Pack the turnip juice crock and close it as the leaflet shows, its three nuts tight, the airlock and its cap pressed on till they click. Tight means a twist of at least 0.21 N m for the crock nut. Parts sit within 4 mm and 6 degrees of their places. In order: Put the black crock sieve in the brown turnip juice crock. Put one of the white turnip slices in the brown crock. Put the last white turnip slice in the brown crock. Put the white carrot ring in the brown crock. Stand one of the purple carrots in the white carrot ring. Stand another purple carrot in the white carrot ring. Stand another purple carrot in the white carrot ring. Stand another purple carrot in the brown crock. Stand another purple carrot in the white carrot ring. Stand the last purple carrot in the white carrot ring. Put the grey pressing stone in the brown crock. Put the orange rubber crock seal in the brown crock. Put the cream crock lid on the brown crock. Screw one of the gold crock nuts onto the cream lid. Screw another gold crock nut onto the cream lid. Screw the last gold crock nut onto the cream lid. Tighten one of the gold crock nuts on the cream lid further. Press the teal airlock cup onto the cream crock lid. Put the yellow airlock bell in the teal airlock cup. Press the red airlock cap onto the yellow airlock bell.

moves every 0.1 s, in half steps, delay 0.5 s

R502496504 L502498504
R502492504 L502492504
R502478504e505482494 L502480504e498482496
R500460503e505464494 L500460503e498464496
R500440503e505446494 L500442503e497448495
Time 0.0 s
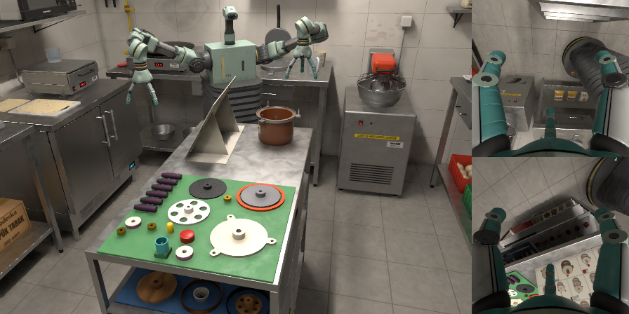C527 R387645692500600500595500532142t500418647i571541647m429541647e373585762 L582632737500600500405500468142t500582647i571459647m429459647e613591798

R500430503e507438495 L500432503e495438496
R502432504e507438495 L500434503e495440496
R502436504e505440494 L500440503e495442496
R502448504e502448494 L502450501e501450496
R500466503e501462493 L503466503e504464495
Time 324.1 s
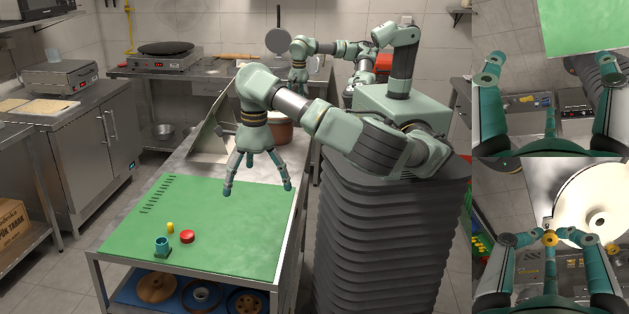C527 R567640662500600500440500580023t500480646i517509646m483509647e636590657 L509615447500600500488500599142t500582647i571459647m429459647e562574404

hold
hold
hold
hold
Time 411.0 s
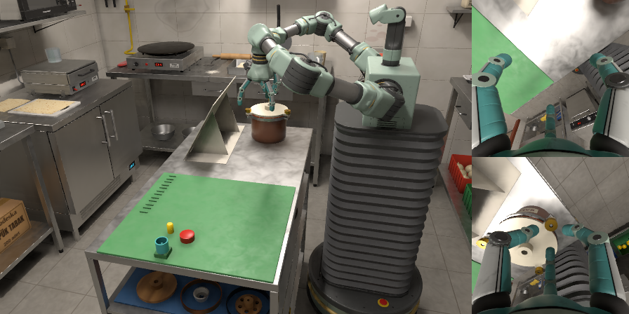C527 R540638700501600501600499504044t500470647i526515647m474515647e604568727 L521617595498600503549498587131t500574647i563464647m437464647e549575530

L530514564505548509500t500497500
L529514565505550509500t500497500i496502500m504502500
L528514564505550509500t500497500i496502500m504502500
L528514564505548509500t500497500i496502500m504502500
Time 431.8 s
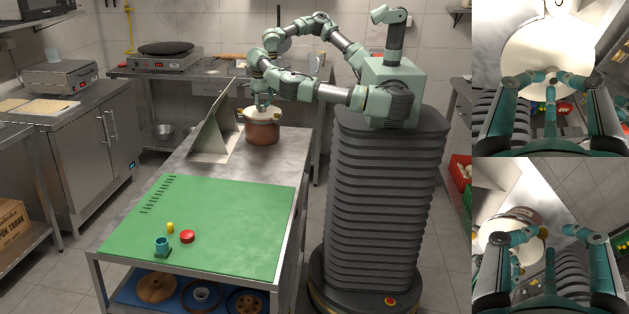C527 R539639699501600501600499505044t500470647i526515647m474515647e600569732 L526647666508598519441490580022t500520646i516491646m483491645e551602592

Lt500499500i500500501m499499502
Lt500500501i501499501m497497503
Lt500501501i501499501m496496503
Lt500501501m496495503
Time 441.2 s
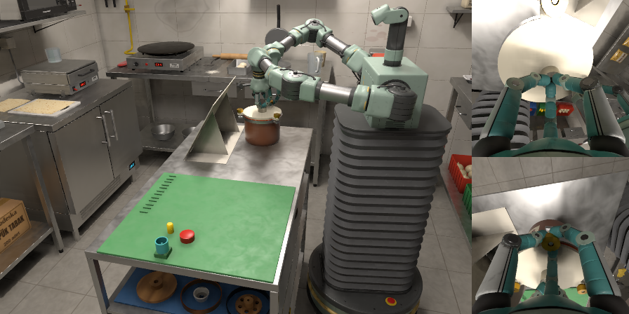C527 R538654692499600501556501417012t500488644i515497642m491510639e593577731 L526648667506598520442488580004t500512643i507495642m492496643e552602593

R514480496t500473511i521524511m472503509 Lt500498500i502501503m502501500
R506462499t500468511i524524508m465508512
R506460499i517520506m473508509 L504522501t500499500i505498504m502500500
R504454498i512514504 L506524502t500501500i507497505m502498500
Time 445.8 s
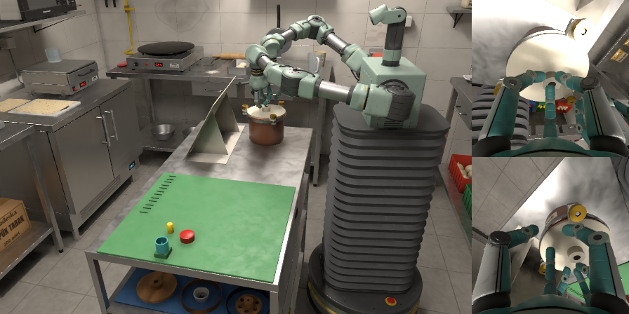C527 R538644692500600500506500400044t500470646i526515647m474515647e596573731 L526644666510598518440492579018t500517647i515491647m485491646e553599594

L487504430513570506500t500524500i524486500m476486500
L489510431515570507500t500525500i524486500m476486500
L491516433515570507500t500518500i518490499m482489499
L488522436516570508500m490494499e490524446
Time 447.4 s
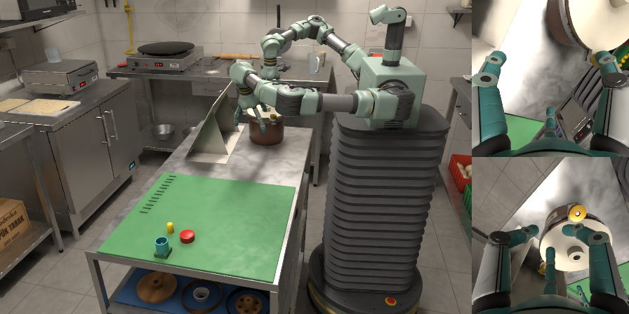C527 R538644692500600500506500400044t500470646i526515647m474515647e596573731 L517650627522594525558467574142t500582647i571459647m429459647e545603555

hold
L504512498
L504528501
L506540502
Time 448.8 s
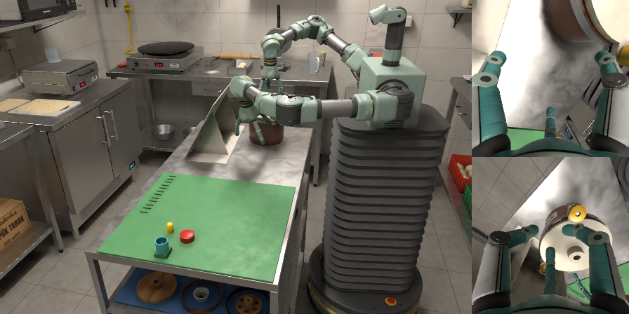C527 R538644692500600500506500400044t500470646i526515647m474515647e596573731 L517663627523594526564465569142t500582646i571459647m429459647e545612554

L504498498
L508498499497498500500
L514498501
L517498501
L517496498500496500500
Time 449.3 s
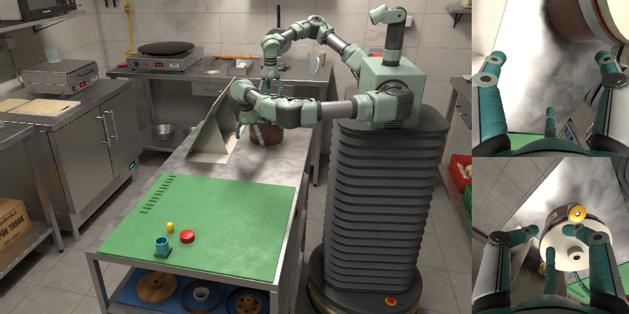C527 R538644692500600500506500400044t500470646i526515647m474515647e596573731 L518666627523594526564465569142t500582646i571459647m429459647e545614554

L517496496500494500500
L517496496502492501500
L519498495500492500500
L519498495501494498500
L522498495501494498500
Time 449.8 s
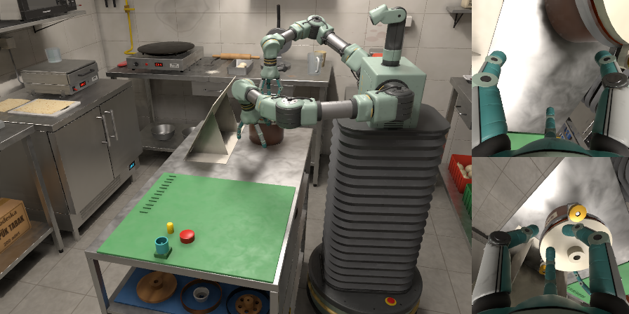C527 R538644692500600500506500400044t500470646i526515647m474515647e596573731 L519666628523594525563466570142t500582646i571459647m429459647e545613554

L524498496500494500500t500504499
L525498498500494500500t500505498
L525498498500496500500t500507498
L524498499500496500500
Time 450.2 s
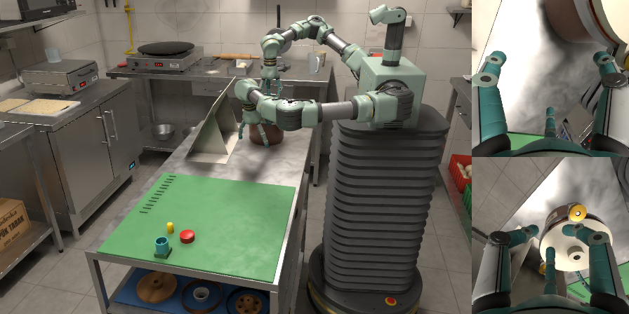C527 R538644692500600500506500400044t500470646i526515647m474515647e596573731 L521666627521594526560466573142t500580647i571459647m429459647e545614551

L524498499500496500500t500508497
L524498499500496500500t500509496
L524496499500494500500
L524496499500494500500t500509496e502516494
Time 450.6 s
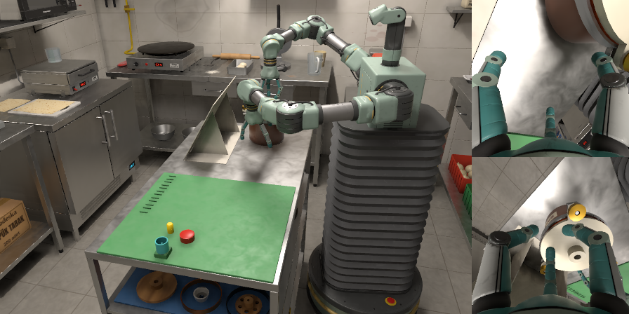C527 R538644692500600500506500400044t500470646i526515647m474515647e596573731 L523666627520594527556466576142t500578648i571459647m429459647e545615549

L524496499502494501500t500509496
L524496499502494501500t500510496
L524496502500494500500
L524494502501496498500
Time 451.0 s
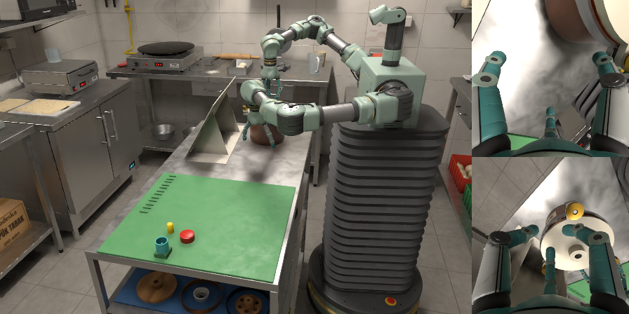C527 R538644692500600500506500400044t500470646i526515647m474515647e596573731 L526667626519594528553466578142t500579648i571459647m429459647e545616547

L524496502501496498500
L524496502501496498500t500509496
L523496501500494500500
L523496501500494500500
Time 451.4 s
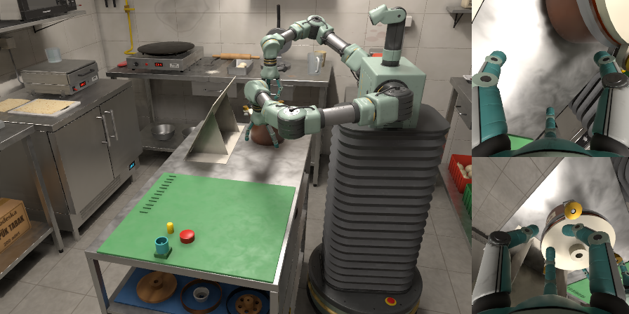C527 R538644692500600500506500400044t500470646i526515647m474515647e596573731 L528667626517594529549466580142t500581647i571459647m429459647e546619545

L523496501502494501500
L524496502502494501500
L523496503501494498500
L523496503501494498500
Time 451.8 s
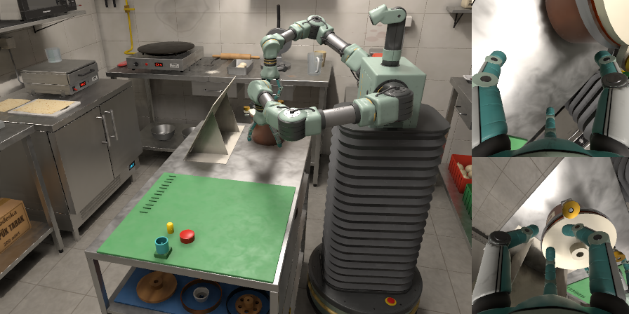C527 R538644692500600500506500400044t500470646i526515647m474515647e596573731 L531667626517594529545466582142t500582647i571459647m429459647e546620543

L523496503501494498500t500507497
L523496503500494500500
L523496503500494500500
L523496503500496500500
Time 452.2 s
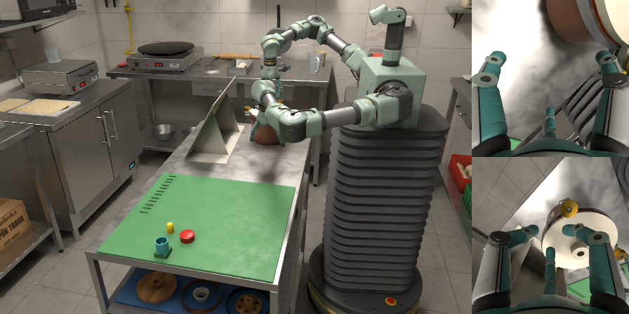C527 R538644692500600500506500400044t500470646i526515647m474515647e596573731 L534667626515594530542466585142t500583646i571459647m429459647e546620542

L523496503500496500500
L523496503502496501500
L523496503502494501500t500507498
L523498503500494500500
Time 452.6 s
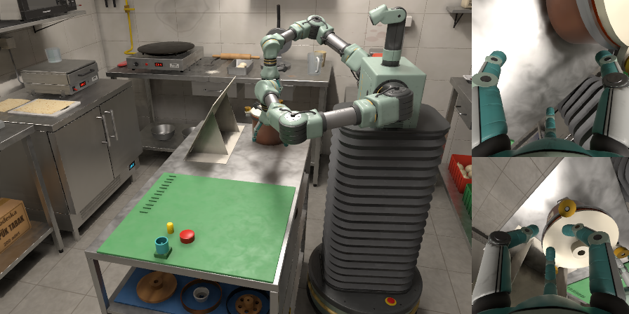C527 R538644692500600500506500400044t500470646i526515647m474515647e596573731 L536666626514594531537466586142t500583646i571459647m429459647e547622541

L523496503500494500500
L522496505500494500500t500506497
L522496505500494500500
L522496505500494500500
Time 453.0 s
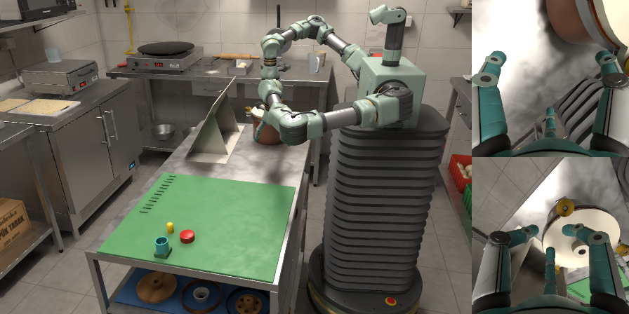C527 R538644692500600500506500400044t500470646i526515647m474515647e596573731 L539666627512594532534466588142t500583646i571459647m429459647e547622541

L522498505500496500500t500507496
L523498506500496500500
L522498505502496501500
L523498506500496500500
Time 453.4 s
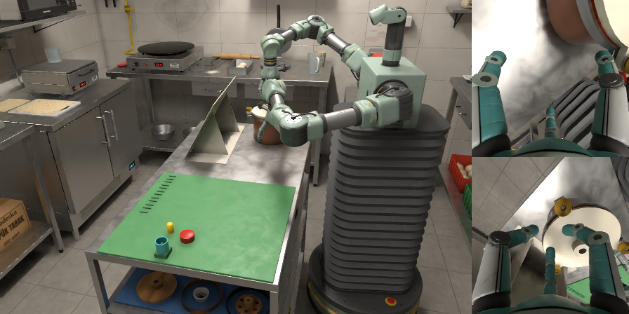C527 R538644692500600500506500400044t500470646i526515647m474515647e596573731 L541666627511594532529466590142t500582647i571459647m429459647e547623540

L522498505500494500500
L522498505500496500500
hold
hold
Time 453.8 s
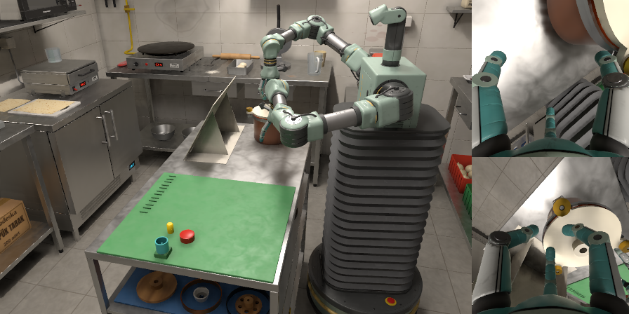C527 R538644692500600500506500400044t500470646i526515647m474515647e596573731 L544666627509594532525466591142t500582646i571459647m429459647e547624540

hold
hold
L509498505t500508497
L513498506
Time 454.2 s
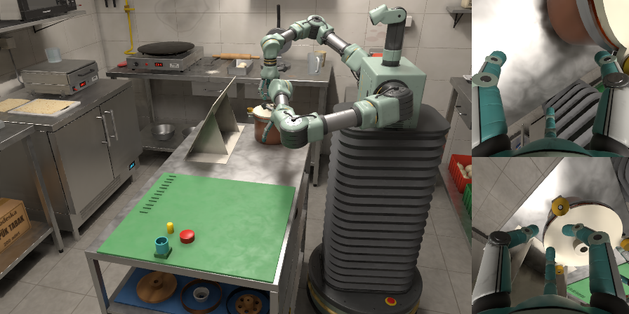C527 R538644692500600500506500400044t500470646i526515647m474515647e596573731 L546666628508594533521466592142t500581646i571459647m429459647e547625540

L518498507
L521498507500506500500
L522498508
L522496508500502500500
L522496508500498500500
L521496507499496502500
L521496507499496502500
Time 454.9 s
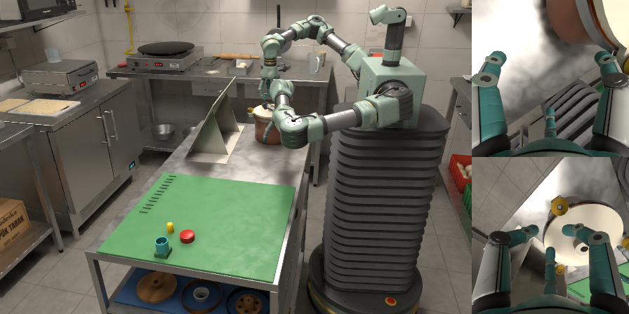C527 R538644692500600500506500400044t500470646i526515647m474515647e596573731 L547666628508594533520466592142t500582646i571459647m429459647e547625540

L521498507500496500500t500508497
L522498508500496500500
L522498508500496500500
L521496509502496501500
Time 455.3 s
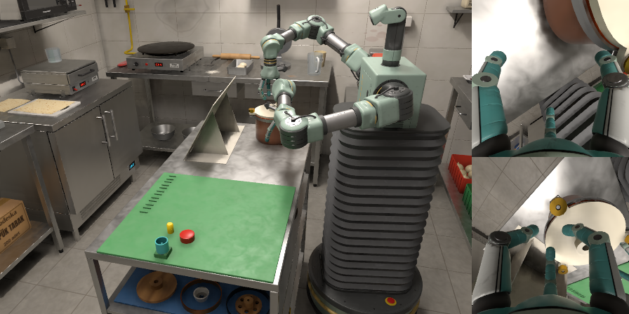C527 R538644692500600500506500400044t500470646i526515647m474515647e596573731 L549667629508594533520466592142t500582646i571459647m429459647e547625541

L521496509502494501500
L521496509500494500500
L521496509499494502500
L521496509499496502500
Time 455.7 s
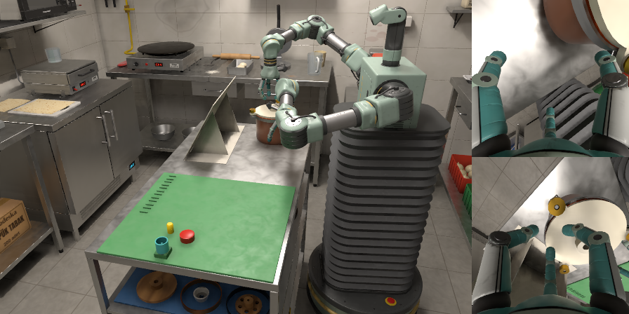C527 R538644692500600500506500400044t500470646i526515647m474515647e596573731 L552666629507594533517466593142t500582647i571459647m429459647e547626541

L520496511500496500500
L520498511500496500500t500509496
L518498510500494500500
L518496510502494501500
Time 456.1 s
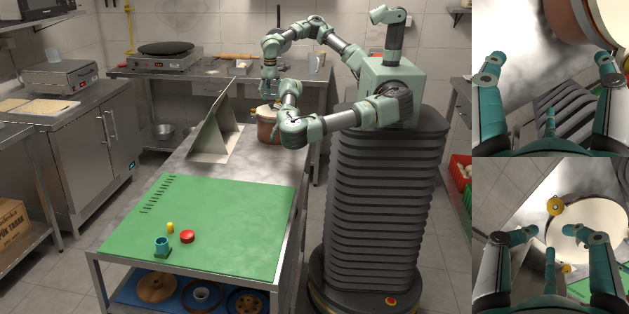C527 R538644692500600500506500400044t500470646i526515647m474515647e596573731 L554666630505594534513466593142t500581647i571459647m429459647e547627542

L520496511502494501500
L518496512500494500500
L518496512500494500500
L518496512t500510495
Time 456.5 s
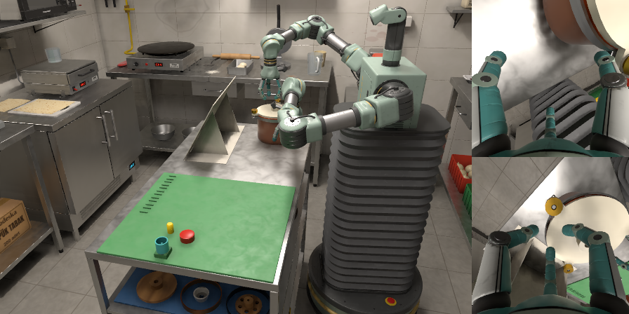C527 R538644692500600500506500400044t500470646i526515647m474515647e596573731 L557666631504594534509466594142t500581647i571459647m429459647e547627544

L518496512502496501500
L518496512502494501500
L518496512502494501500
L517496514500494500500t500511495
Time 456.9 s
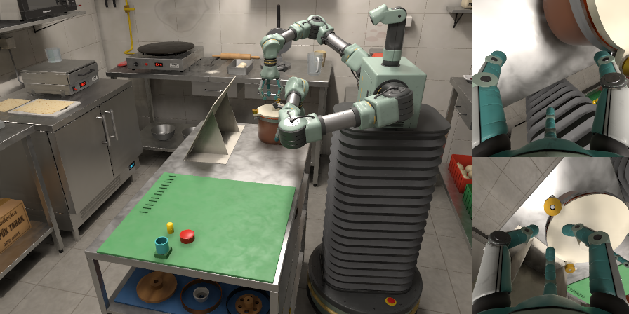C527 R538644692500600500506500400044t500470646i526515647m474515647e596573731 L559666632502594534505466594142t500581647i571459647m429459647e547627545

L517496514500494500500
L517496514500494500500
L515496513502494501500t500511496
L515496513502494501500t500510496
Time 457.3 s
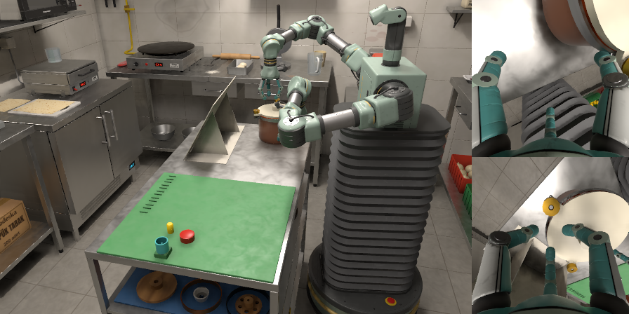C527 R538644692500600500506500400044t500470646i526515647m474515647e596573731 L561666633501594534501466594142t500581647i571459647m429459647e547628547

L515496513502494501500
L516496516500494500500t500510496
L516498516500494500500
L516498516500494500500
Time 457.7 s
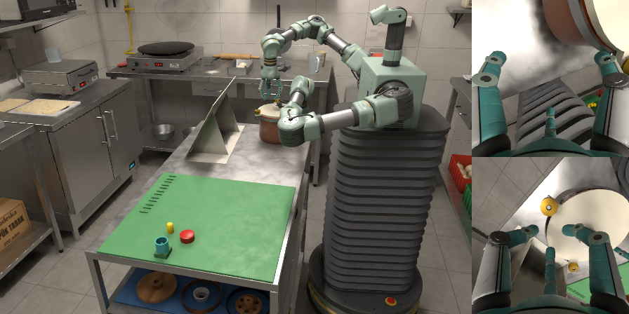C527 R538644692500600500506500400044t500470646i526515647m474515647e596573731 L563666635500594534497466594142t500581646i571459647m429459647e547628550

L514498514500494503500
L514498514500494503500
L514498514499494502500
L514498514500492500500
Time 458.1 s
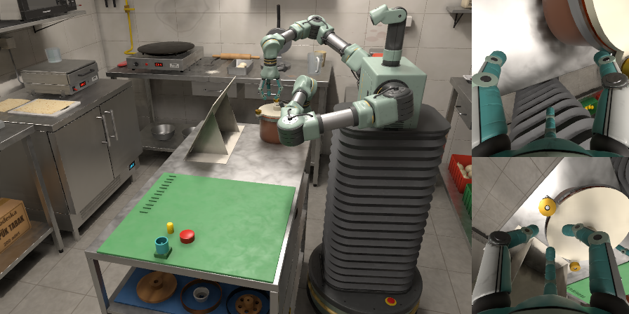C527 R538644692500600500506500400044t500470646i526515647m474515647e596573731 L565666636498594534493466594142t500581647i571459647m429459647e546628552

L516498516500492500500
L516498516500494500500t500510495
L514498517500494500500
L514498517500494500500
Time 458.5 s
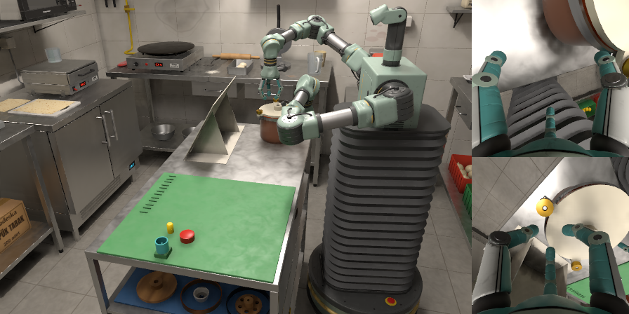C527 R538644692500600500506500400044t500470646i526515647m474515647e596573731 L567666637496594534490466593142t500581647i571459647m429459647e546628554

L513498516500494500500
L513498516499494502500t500510496
L513498516499494502500
L513496516499494502500
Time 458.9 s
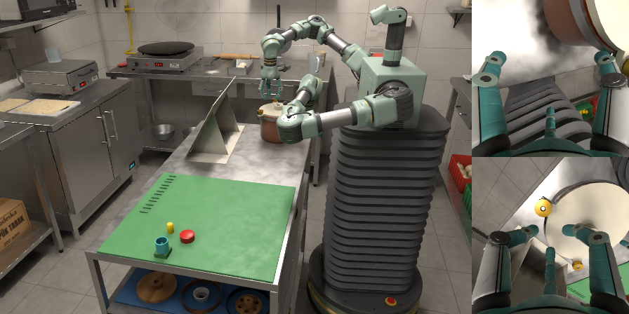C527 R538644692500600500506500400044t500470646i526515647m474515647e596573731 L570667639495594534485466593142t500581647i571459647m429459647e546629557

L513496516500492500500t500509497
L513496516500492500500t500508497
L513496516
hold
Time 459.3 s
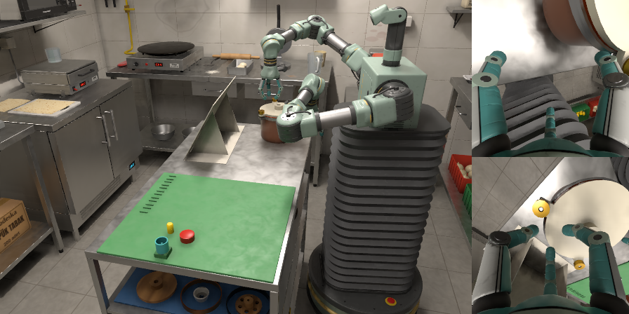C527 R538644692500600500506500400044t500470646i526515647m474515647e596573731 L571667641494594534481466592142t500582646i571459647m429459647e546629560

hold
Lt500510495
hold
hold
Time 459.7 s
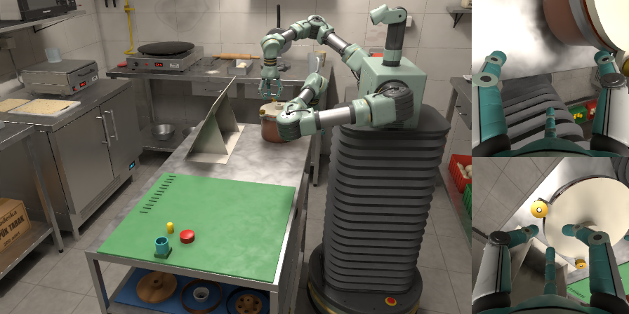C527 R538644692500600500506500400044t500470646i526515647m474515647e596573731 L573666642492594533477466591142t500581647i571459647m429459647e547628563

R503480500t500506500i494497500m506496500 L505486491e499498494
R503460500t500512500i490494500m511494500 L508470478e497488487
R504442498t500512500i490494500m511493500 L510436469e493466484
R505434494t500506500i495497500m505497499 L505406465
R505430494t500507497i490494495m511494495 L487392450497500500500t500500501
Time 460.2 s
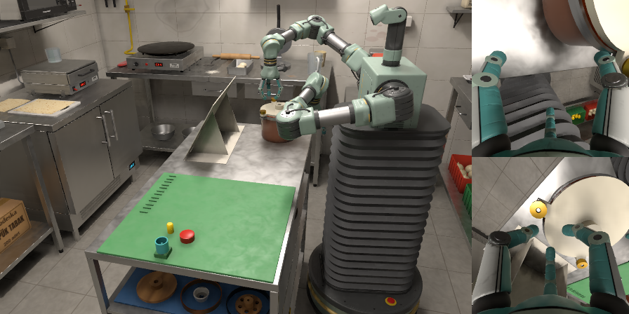C527 R538644692500600500506500400044t500470646i526515647m474515647e596573731 L574666643492594533476466591142t500581647i571459647m429459647e547628565

R501432496t500503500i497498500m503498500 L463400428493500499500t500494503
R500440497t500506498i493496497m507496497 L440416409488500498500t500492503
R500452497t500513494i484491491m516491490 L427430396487500497500
R500466497t500501500i499499500m501499500 L423438392485500496500
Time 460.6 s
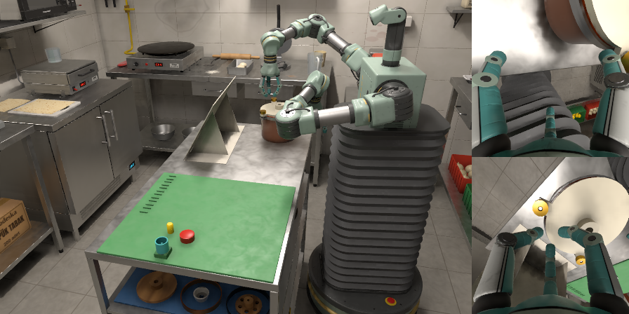C527 R538640692500600500506500400025t500480647i518511647m483510647e597571730 L575663641492594533476466591142t500587644i571459647m429459647e546626564

Rt500505498i494496497m507496497 L424442394485500496500e516450392
Rt500495503i505504504m494504504 L424444397485500496500
R504496498 L426444398485500496500
R504498498 L423446395484500497500
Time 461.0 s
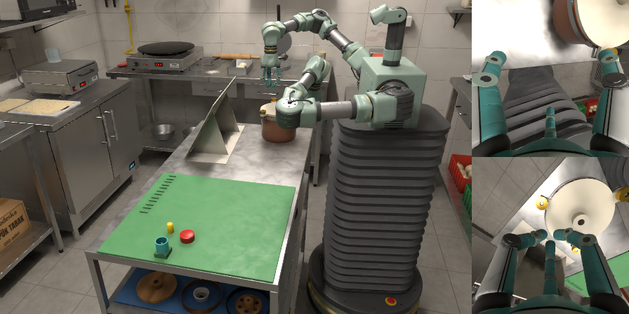C527 R538629692500600500506500400011t500486645i512507645m489506645e599565728 L570647631492595530476469592142t500584646i571459647m429459647e545614555

Ri502501501 L420448393484500497500
L418450391484500497500
L418448391485500496500
L423448392484500497500
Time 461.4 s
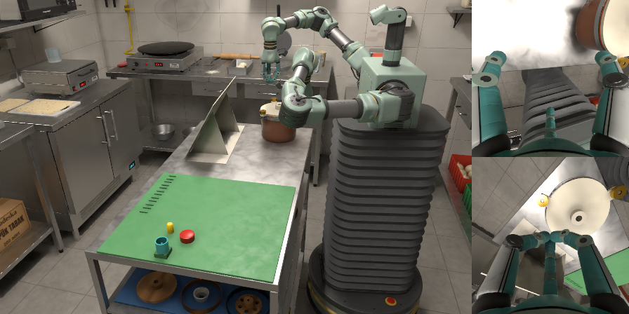C527 R538625692500600500506500400001t500490644i508504644m494503644e599563727 L558638613494597522475477594142t500582646i571459647m429459647e547605537

L425446392486500499500
L427446393486500499500
L429448400486500499500
L441458418488500498500
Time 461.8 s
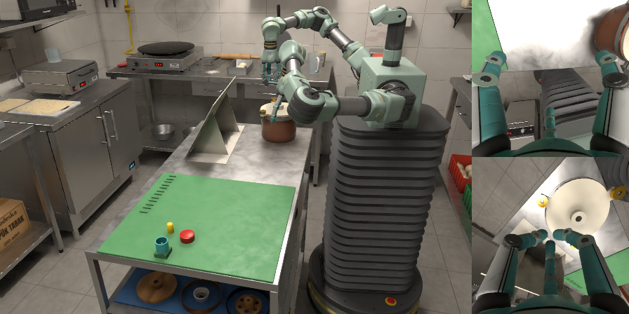C527 R538625692500600500506500400011t500486646i512507646m488507646e599563727 L545629596496599514475486596142t500582646i571459647m429459647e553595522

L457468439490500500500
L477480465
L490490484
L499496494
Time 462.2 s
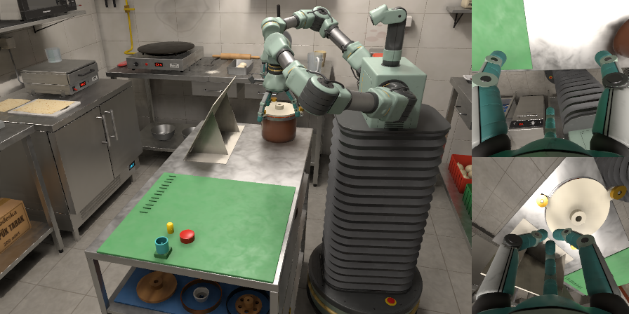C527 R538625692500600500506500400011t500486646i512507646m488507646e599563727 L532621578499600506475494597142t500582646i571459647m429459647e560584513

hold
hold
hold
hold
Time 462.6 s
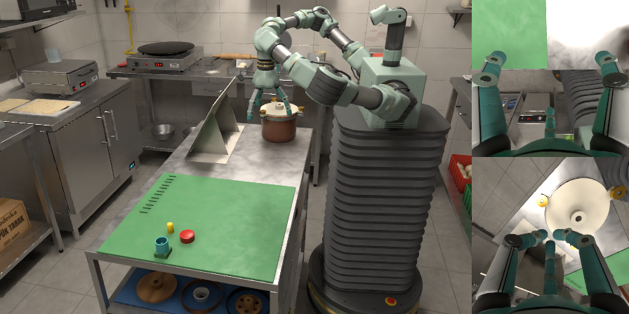C527 R538625692500600500506500400011t500486646i512507646m488507646e599563727 L524615566500600500475500597142t500582646i571459647m429459647e564577512

R504496501 L503498503
hold
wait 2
R504498498
hold
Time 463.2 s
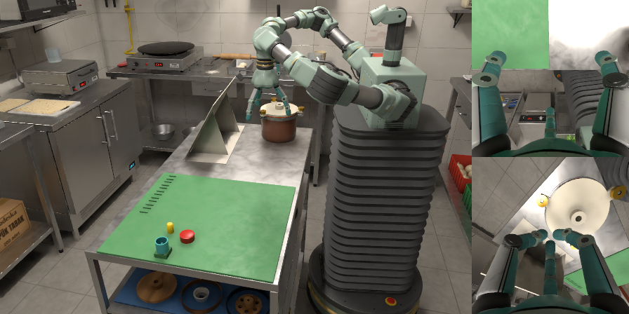C527 R538625692500600500506500400011t500486646i512507646m488507646e599563727 L523615565500600500475500597142t500582646i571459647m429459647e564577512

hold
B501503502
B503511508
B507524518
B510537527
R497494482 B513548535
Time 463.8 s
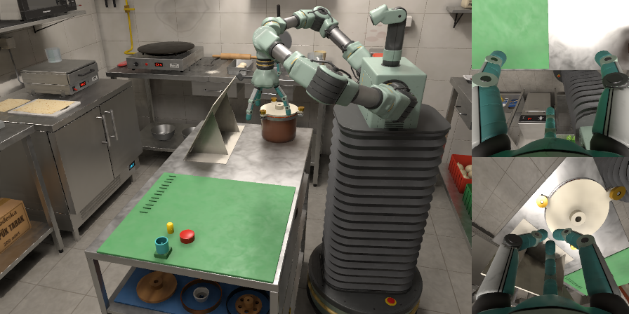C527 R538625692500600500506500400011t500486646i512507646m488507646e600563727 L523615566500600500475500597142t500582646i571459647m429459647e564577512

B515557541
B516563545
B516565547
B516564547
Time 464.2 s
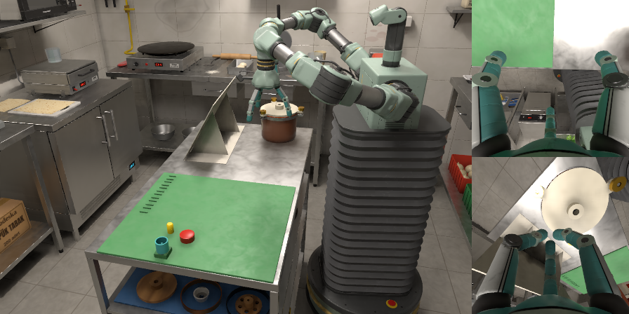C527 R534626684500600499509499400011t500486646i512507646m488507646e595563722 L523614558499600499472501596142t500582646i571459647m429459647e564577505

B515560544
B514554539
B512545533
B509535526
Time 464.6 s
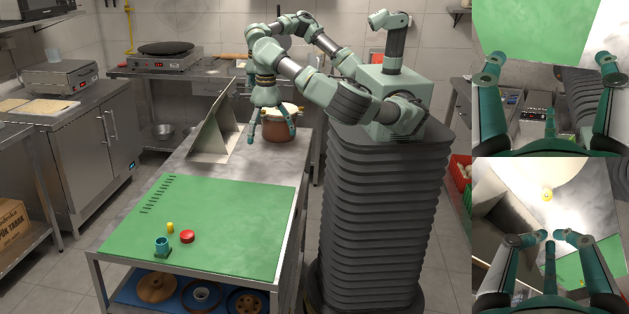C527 R517625643500600500521500402011t500486646i512507646m488507646e575562692 L521616516500600500460500592142t500582646i571459647m429459647e569577474

B506522516
B503510508
B505507507
B512514513
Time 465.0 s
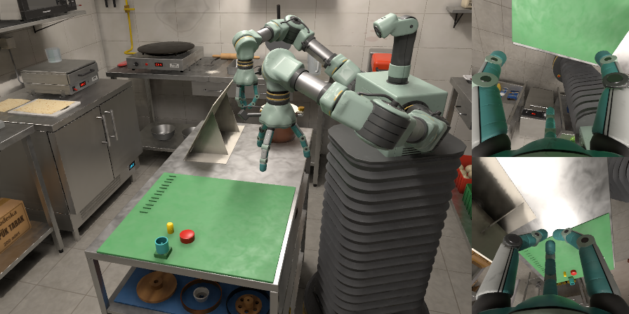C527 R506625603500600500533500405011t500486646i512507646m488507646e558563659 L526615478500600500450500586142t500582646i571459647m429459647e579577441

B520526522
B527536531
B533545539
B538550544
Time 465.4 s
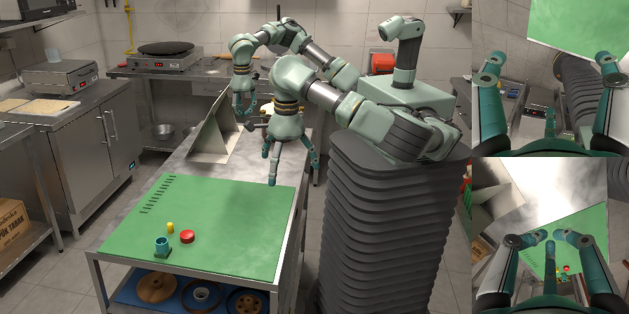C527 R504625589500600500537500407011t500486646i512507646m488507646e551563644 L529615465500600500446500584142t500582646i571459647m429459647e584577427

B539553547
B539554547
B538552545
B535547542
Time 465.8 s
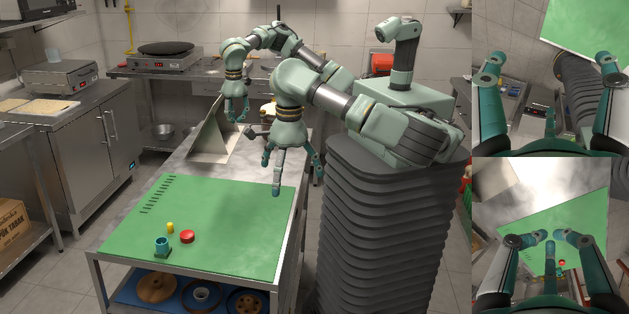C527 R495625569500600499543499410011t500486646i512507646m488507646e540563627 L528615446500600499440501580142t500582646i571459647m429459647e586577414

B530540537
B524532529
B517522520
B509512510
